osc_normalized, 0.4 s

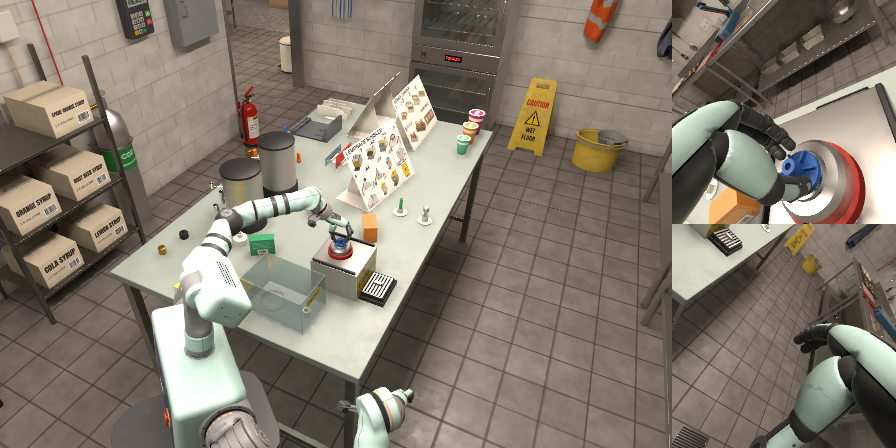R 383 -311 324, -1 0 -100, 87 50 -1, 81, tips 13 -25 95, 18 104 95, 3 105 97. L 617 436 197, 3 -5 -100, -93 37 -4, 28, tips 13 -19 104, 18 -60 106, 4 -59 106. Base. Camera 30 -777 1314, 33 72 -61, 91 -42 0

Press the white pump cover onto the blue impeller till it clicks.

[0.000, 0.000, 0.000, 0.000, 0.000, 0.000, -1.00, 0.000, 0.000, 0.000, 0.000, 0.000, 0.000, 0.000, 0.000, 0.000, -0.055, 0.071, 0.195, -0.001, 0.003, 0.083, -0.37, 0.001, 0.105, 0.000, 0.000, -0.098, 0.000, -0.001, -0.105, 0.000, 0.000, 0.000, 0.000]
